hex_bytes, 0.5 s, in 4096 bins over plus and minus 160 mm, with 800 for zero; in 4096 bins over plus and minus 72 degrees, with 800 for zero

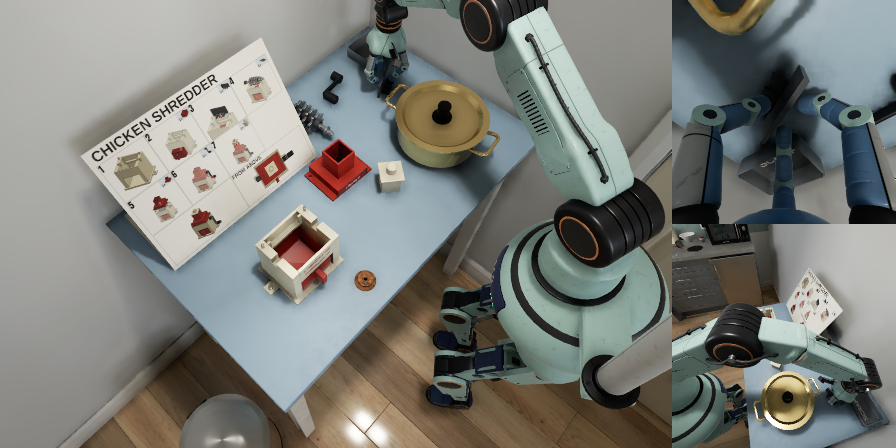R 116 917 940, 0 100 0, -95 0 32, 31, tips 0 -24 146, 21 12 147, -21 12 146. Base. Camera 961, 0 88 48, 100 0 0

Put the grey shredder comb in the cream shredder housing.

800800800800800800DD78008578007B27CB80284E7D4802800800800
